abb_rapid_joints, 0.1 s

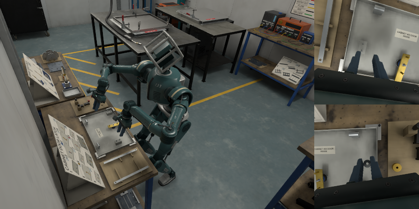R joints 81 49 -75 114 -113 86 54, 497 -176 78, 41 6 -91, 16 -99 0, 19. L joints 87 42 -82 120 -108 91 75, 448 131 79, 35 -2 -94, -3 -100 1, 31. Torso joints 333. Base. Camera 813 1014 1055, -46 -64 -62, -83 55 5
T_ROB_R: MoveAbsJ [80.6,48.5,-75.0,114.4,-112.6,85.7,54.5], vmax, fine, tool0;
T_ROB_R: g_MoveTo 18.6;
T_ROB_L: MoveAbsJ [87.4,42.0,-82.0,119.9,-108.1,90.8,74.8], vmax, fine, tool0;
T_ROB_L: g_MoveTo 31.2;
Set_torso [332.8];
Set_base [0.0,0.0,0.0];

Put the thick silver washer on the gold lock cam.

T_ROB_R: MoveAbsJ [80.8,42.2,-75.6,115.9,-113.7,87.7,59.4], vmax, fine, tool0;
T_ROB_R: g_MoveTo 0.0;
T_ROB_L: MoveAbsJ [87.1,50.4,-81.8,119.2,-107.9,87.5,66.2], vmax, fine, tool0;
Set_base [-0.2,0.1,0.0];
